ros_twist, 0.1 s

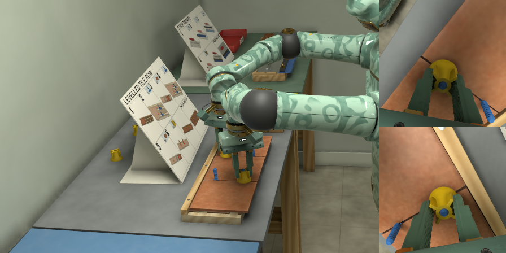R 576 -71 61, 0 0 -100, 95 -32 0, 26. L 497 82 60, 0 0 -100, 90 44 -1, 24. Base. Camera 193 1489 799, 28 -88 -38, -96 -26 -10

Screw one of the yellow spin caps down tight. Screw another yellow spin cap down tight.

right_twist: {linear: {x: -0.003, y: 0.003, z: -0.003}, angular: {x: 0.00, y: -0.06, z: -1.96}}
right_gripper: {position: 0.015}
left_twist: {linear: {x: -0.001, y: -0.001, z: -0.003}, angular: {x: 0.03, y: -0.06, z: -1.98}}
left_gripper: {position: 0.015}
cmd_vel: {linear: {x: 0.000, y: 0.000}, angular: {z: 0.00}}
